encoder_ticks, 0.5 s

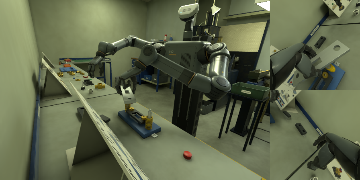R joints 53 106 -58 117 92 -41 16, 564 -388 1037, 2 0 -100, 96 27 2, 62, tips 16 7 124, 27 86 125, 6 86 125, -13 40 67. L joints 50 29 -44 109 40 -84 35, 580 -26 1010, 0 0 -100, -85 53 0, 48, tips 16 -15 124, 27 -79 125, 6 -80 125, -14 -43 56. Torso joints 658. Base. Camera 998 480 1232, -65 -69 -31, -73 68 2
2648,3249,1384,3377,3091,1586,2232,62,16,7,124,27,86,125,6,86,125,-13,40,67,2618,2382,1547,3287,2499,1098,2450,48,16,-15,124,27,-79,125,6,-80,125,-14,-43,56,658,0,0,2048

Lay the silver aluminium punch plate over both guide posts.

2648,3251,1384,3379,3090,1587,2232,62,17,7,124,28,86,125,6,86,125,-13,40,67,2543,2439,1577,3370,2388,989,2636,33,20,-44,116,26,-63,122,6,-64,120,-13,-43,56,658,0,0,2048
